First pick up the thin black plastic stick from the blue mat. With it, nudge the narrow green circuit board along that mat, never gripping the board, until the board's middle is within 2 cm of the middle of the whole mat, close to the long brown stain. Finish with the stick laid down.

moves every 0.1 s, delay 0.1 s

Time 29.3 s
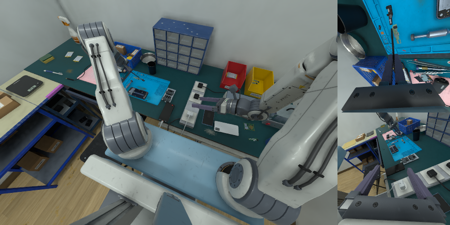C560 R535619334422544545561536570080e579518294 L421656434505588547445542428005e439552352

L494501488500500499500
L494500489
L495500491
L497499493
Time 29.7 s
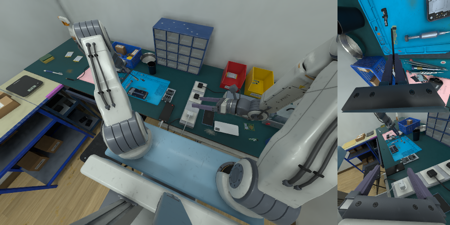C560 R535619334422544545561536570080e579518294 L419656430506588547446543427005e437550351

L498497496
L498495499
L495495501
L492496501
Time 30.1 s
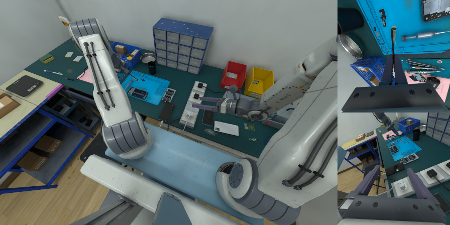C560 R535619334422544545561536570080e579518294 L419655429506588547446543428005e436549350

L492498501
hold
hold
hold
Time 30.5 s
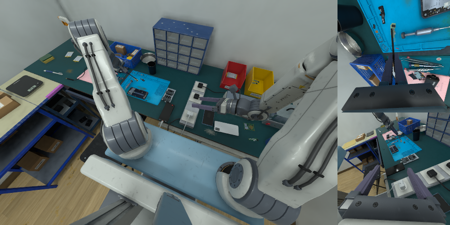C560 R535619334422544545561536570080e579518294 L416654429507588547446543428005e435549350

hold
L499502500
L499504500
L499505500
hold
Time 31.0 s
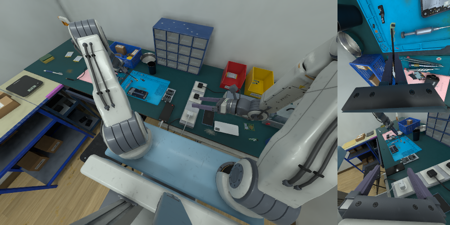C560 R535619334422544545561536570080e579518294 L416655429507588547446543428005e435550350

L502502497
L506501494500499499500
L511501489
L515501485499500498500
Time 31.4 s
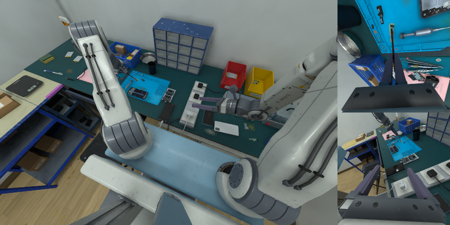C560 R535619334422544545561536570080e579518294 L417656429507588547446543427005e435550350

L517501482
L518501481499500498500
L519501480
L519501480499500498500
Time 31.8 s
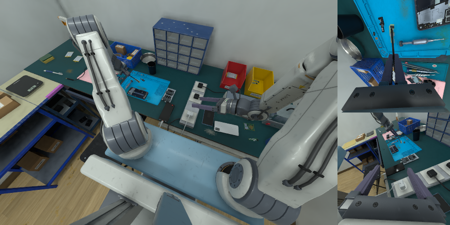C560 R535619334422544545561536570080e579518294 L421656424508588547447543427005e437546349

L519501480
L519501480499500498500
L519501480
L519501480499500498500
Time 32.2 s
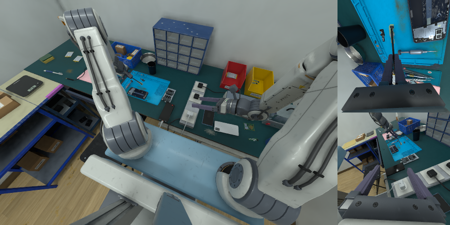C560 R535619334422544545561536570080e579518294 L427657418509588546448544427005e439542347

L518501482
L516501483500500498500
L514501486
L511500489
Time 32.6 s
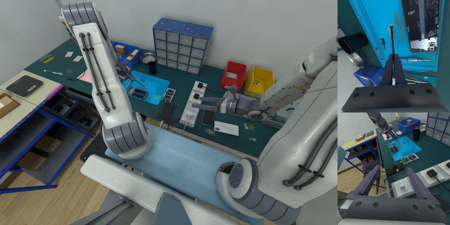C560 R535619334422544545561536570080e579518294 L433657412511588545449544426005e441538346

L507496493
L503492497
L500490499
L499490501
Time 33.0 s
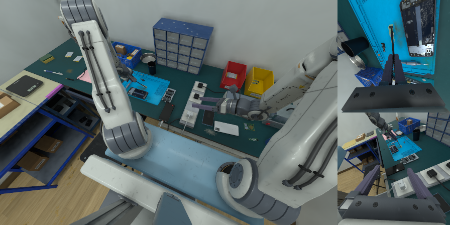C560 R535619334422544545561536570080e579518294 L436656409512588546449545426005e442536346

L499493501
hold
L500498500
hold
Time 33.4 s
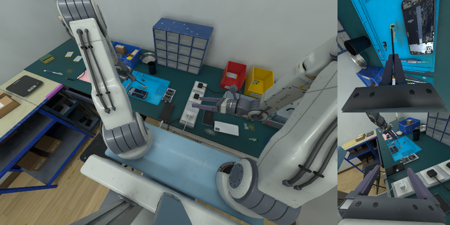C560 R535619334422544545561536570080e579518294 L435654409512588546449545426005e442535345

hold
hold
L505497498499496496500
L510495496499490492500
L518495493497482486500
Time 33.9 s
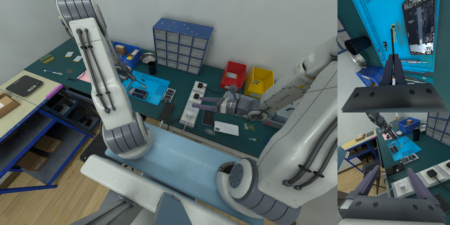C560 R535619334422544545561536570080e579518294 L437653409513588546453546424005e442534344

L524497490495476482500
L529501488494471479500
L531504487492469477500
L531506487492469477500
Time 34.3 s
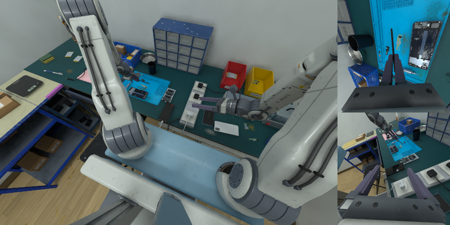C560 R535619334422544545561536570080e579518294 L445653405518587545487547413005e445532344

L532507487491469477500
L532509486490469477500
L532510486489469477500
L532513485488469478500
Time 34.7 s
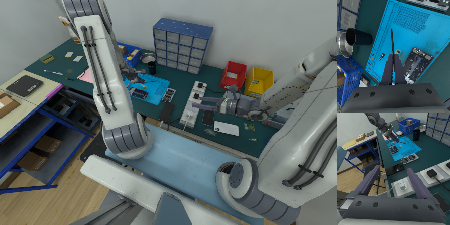C560 R535619334422544545561536570080e579518294 L453655402524587543523538411005e447532345

L533515486488469478500
L533519485487470480500
L532522486487472481500
L527527487487477484500
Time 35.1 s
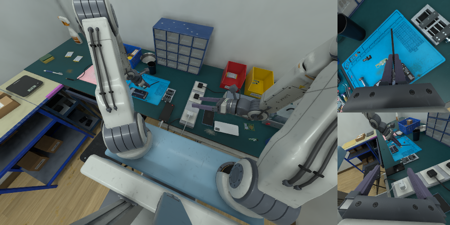C560 R535619334422544545561536570080e579518294 L464660398530586541558517421005e450535347

L522530489489483488500
L514526493493490493500
L508518496
hold
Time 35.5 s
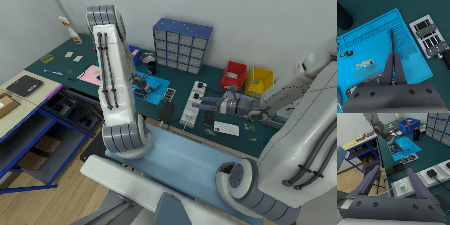C560 R535619334422544545561536570080e579518294 L470668394534587537573501432005e453541352

hold
L500501501500499500500
hold
hold
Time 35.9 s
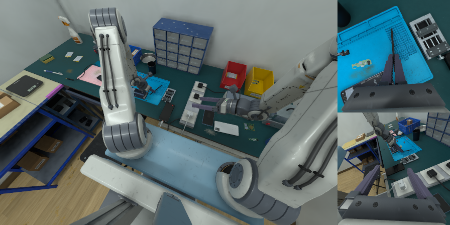C560 R535619334422544545561536570080e579518294 L471670394534587537574500433005e453543353

L499500500
L499500500500500500515
L499500500500500500513
L500500500
hold
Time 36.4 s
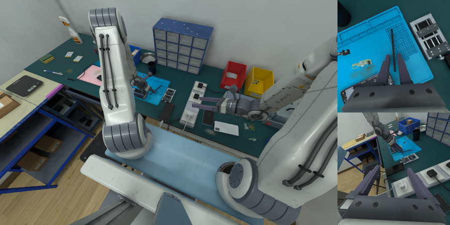C560 R535619334422544545561536570080e579518294 L471670394534587537574500433018e453543353

L500499500
L500494500
L500486499500500500516
L500472497
L500459493500500500522
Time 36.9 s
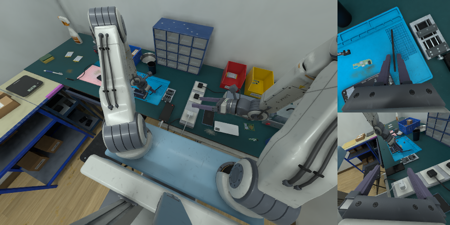C560 R535619334422544545561536570080e579518294 L471668394534587537574500433027e453542352

L500452486
L500450479500500500516
L500453475
L500457474499500500515
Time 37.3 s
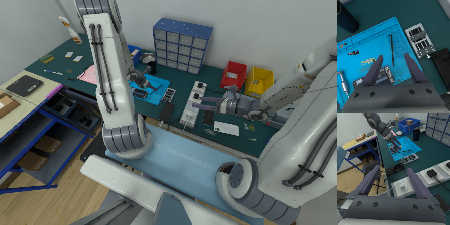C560 R535619334422544545561536570080e579518294 L470655391533587537574500433065e454530345

L500463477
L500470481
L500481487
L500490493
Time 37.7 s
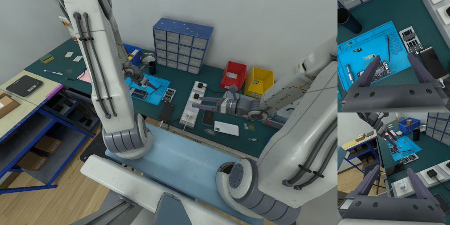C560 R535619334422544545561536570080e579518294 L470642383533587537574500433080e455518334

hold
hold
hold
hold
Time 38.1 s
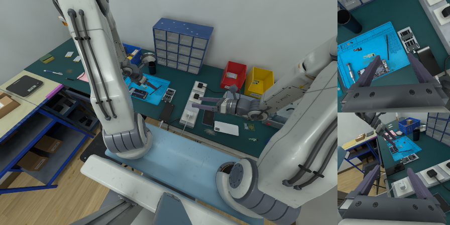C560 R535619334422544545561536570080e579518294 L470640382533587537574500433080e455516332

hold
hold
hold
hold
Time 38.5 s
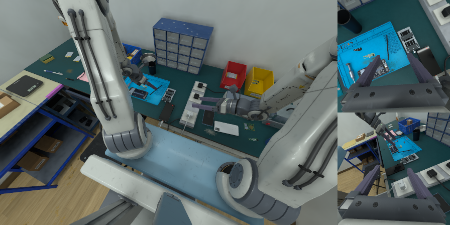C560 R535619334422544545561536570080e579518294 L470640382533587537574500433080e455516332

hold
hold
hold
hold
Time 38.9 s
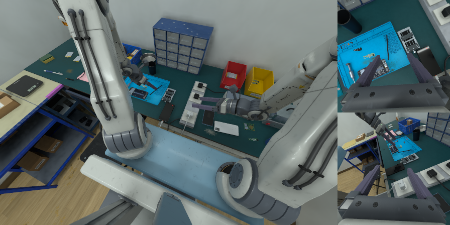C560 R535619334422544545561536570080e579518294 L470640382533587537574500433080e455516332

done
